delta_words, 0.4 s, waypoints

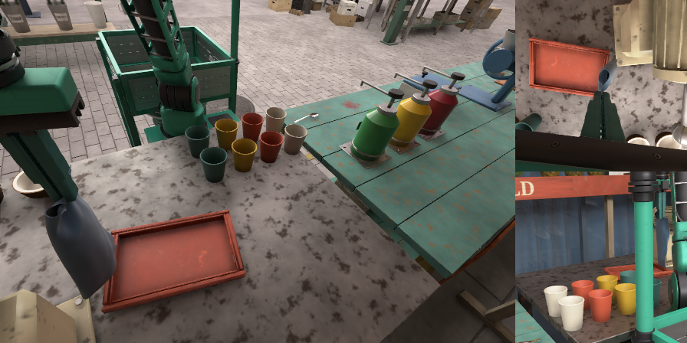R -247 293 228, 0 100 0, -96 0 -30, 3. Camera 558, 7 70 71, 100 -10 0

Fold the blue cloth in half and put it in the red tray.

R right 41 down 41 away 10 tipaway 0 close 3
